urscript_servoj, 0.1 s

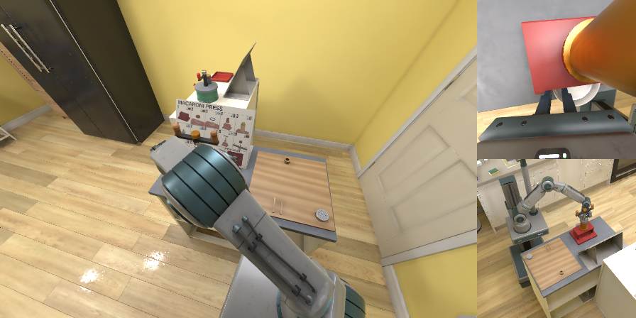R joints -85 42 -19 87 5 56 61, 265 527 867, 12 -10 -99, 10 -99 11, 20. Torso joints 454. Camera -3 182 1464, 62 26 -74, 39 -92 0
servoj([-1.4819, 0.7292, -0.3399, 1.5155, 0.0930, 0.9796, 1.0617])
rq_move(209)
set_torso([0.454])

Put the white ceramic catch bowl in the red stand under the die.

servoj([-1.5406, 0.6504, -0.3541, 1.6520, 0.0754, 0.9015, 1.0983])
